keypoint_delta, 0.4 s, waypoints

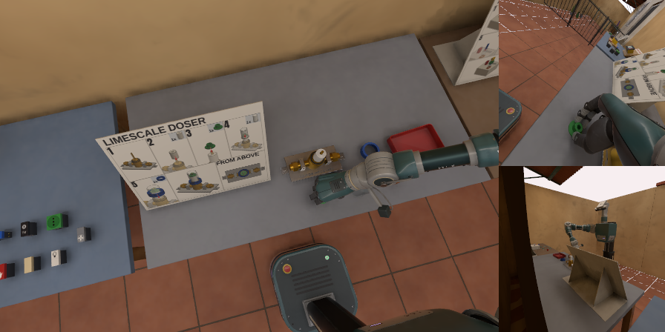R 227 814 122, 0 100 0, -97 -1 -25, 14, tips 15 31 125, 24 61 126, 6 58 125, -10 40 66, -22 39 60. Base. Camera 832, -1 96 27, 100 1 0

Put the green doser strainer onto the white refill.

R500500500487500496514500503t500507498i499495499m500498500r500500498l501500498 B500500500
